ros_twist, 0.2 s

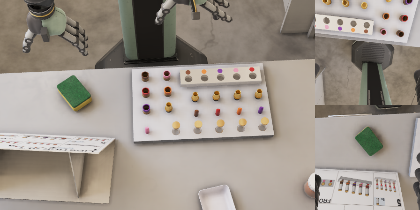R 450 -252 1167, 0 0 -100, 0 100 0, 126, tips 0 -75 145, 23 74 147, 0 74 147, -23 74 147. L 401 91 1181, 0 0 -100, 0 -100 0, 126, tips 0 76 145, 23 -103 129, 0 -74 147, -23 -103 129. Base. Camera 1203 -26 2255, -46 2 -89, 7 100 -2

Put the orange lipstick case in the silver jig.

right_twist: {linear: {x: 0.000, y: -0.002, z: -0.001}, angular: {x: 0.00, y: 0.00, z: 0.00}}
right_gripper: {position: 0.126}
right_thumb: {thumb_x: 0.000, thumb_y: 0.000, thumb_z: 0.000}
right_index: {index_x: 0.000, index_y: 0.000, index_z: 0.000}
right_middle: {middle_x: 0.000, middle_y: 0.000, middle_z: 0.000}
right_ring: {ring_x: 0.000, ring_y: 0.000, ring_z: 0.000}
left_twist: {linear: {x: 0.000, y: -0.002, z: 0.000}, angular: {x: 0.00, y: 0.00, z: 0.00}}
left_gripper: {position: 0.126}
left_thumb: {thumb_x: 0.000, thumb_y: 0.000, thumb_z: 0.000}
left_index: {index_x: 0.000, index_y: 0.000, index_z: 0.000}
left_middle: {middle_x: 0.000, middle_y: 0.000, middle_z: 0.000}
left_ring: {ring_x: 0.000, ring_y: 0.000, ring_z: 0.000}
cmd_vel: {linear: {x: 0.030, y: -0.006}, angular: {z: -0.22}}
